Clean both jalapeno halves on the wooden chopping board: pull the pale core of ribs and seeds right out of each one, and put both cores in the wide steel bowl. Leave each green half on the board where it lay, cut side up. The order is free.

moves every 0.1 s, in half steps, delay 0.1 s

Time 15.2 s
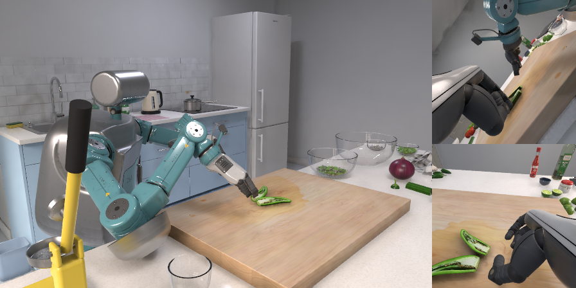C513 R519586476547580537549511414021t516521607i517572607m506543574e445586434 L499581519543584466458552574000t521455580i517452624m506456574e479586618

Re495488492
Re489466483
Re483452475
Re484448477
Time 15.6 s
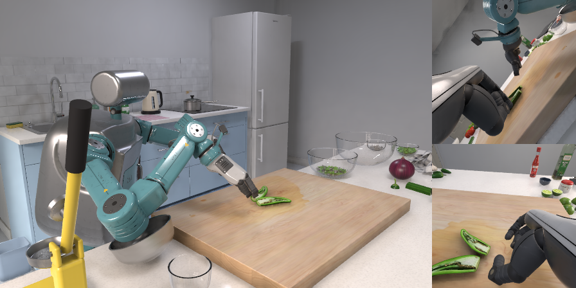C513 R519586476547580537549511414021t516521607i517572607m506543574e444583432 L499581519543584466458552574000t521455580i517452624m506456574e479586618

Re484452480
Re487454487
Re488456490
Re486458489
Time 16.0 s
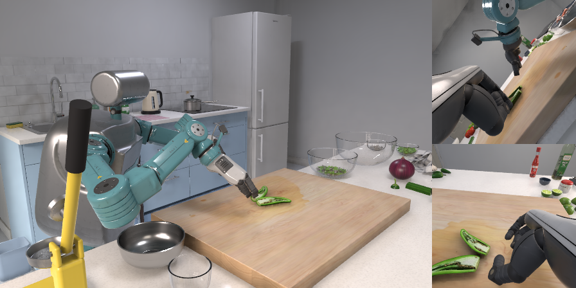C513 R519586476547580537549511414021t516521607i517572607m506543574e441572428 L499581519543584466458552574000t521455580i517452624m506456574e479586618

Re490460493
Re488462492
Re491462496
Re491466496
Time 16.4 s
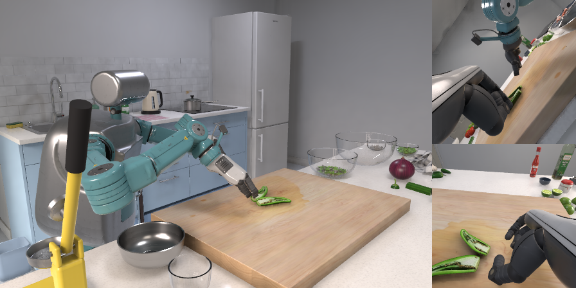C513 R519587476547580537549511414021t516521607i517572607m506543574e438564426 L499581519543584466458552574000t521455580i517452624m506456574e478586618

Re493462500
Re493466500
hold
hold
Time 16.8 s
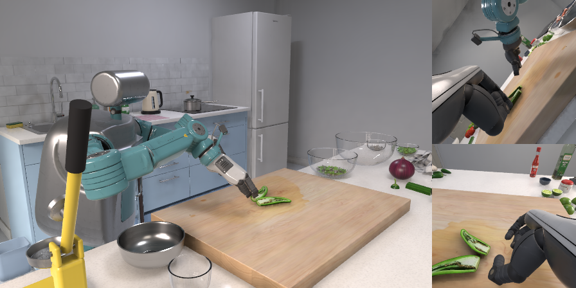C513 R519586476547580537549511414021t516521607i517572607m506543574e436556426 L499581519543584466458552574000t521455580i517452624m506456574e479586618

hold
hold
hold
R508500503498502506500
R518502505498504513500
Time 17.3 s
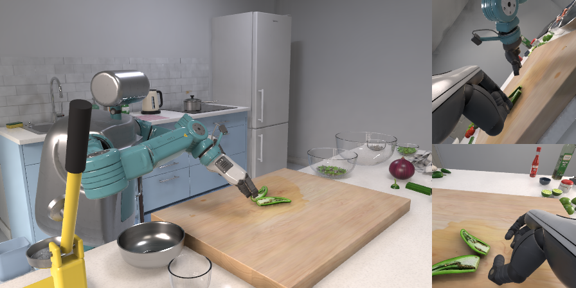C513 R519587476546581537549512414021t516521607i517572607m506543574e436556426 L499581519543584466458552574000t521455580i517452624m506456574e478586618

R527504510497506519500
R530504512496506521500
R533504515495508526500
R536504514494508527500
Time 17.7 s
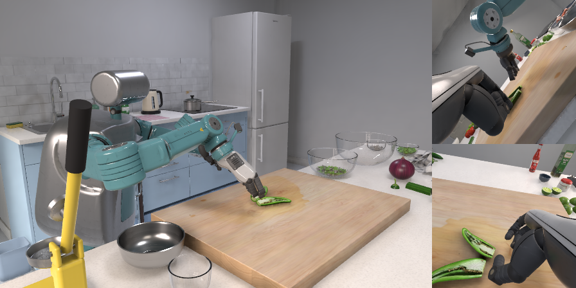C513 R526588478533588533542517411021t516521607i517572607m506543574e448552434 L499581519543584466458552574000t521455580i517452624m506456574e479586618

R541504515495508530500
R542506516494508532500
R541506515492508531500
R538506515494508527500e551486572 L502502497
